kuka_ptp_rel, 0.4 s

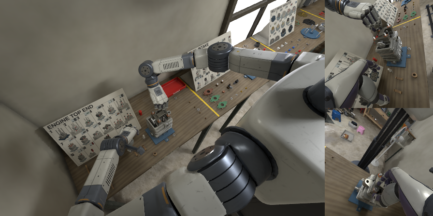R joints 71 -9 -95 43 109 -96 -126, 479 73 227, 0 0 -100, -100 5 0, 14, tips 16 26 125, 15 67 126, 6 44 75, -10 40 66, -21 39 60. L joints 20 72 -55 109 72 -29 -19, 417 296 170, 0 0 -100, -67 74 0, 81, tips 15 2 124, 24 -95 125, 6 -95 125, -10 -40 66, -21 -39 59. Torso joints 937. Base. Camera 88 344 950, 44 -31 -84, -58 -82 0

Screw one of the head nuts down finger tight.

R: GRIP(2.8)
R: SET_thumb({thumb_x -0.6, thumb_y 8.4, thumb_z 0.1})
R: SET_index({index_x 1.0, index_y -8.1, index_z 0.0})
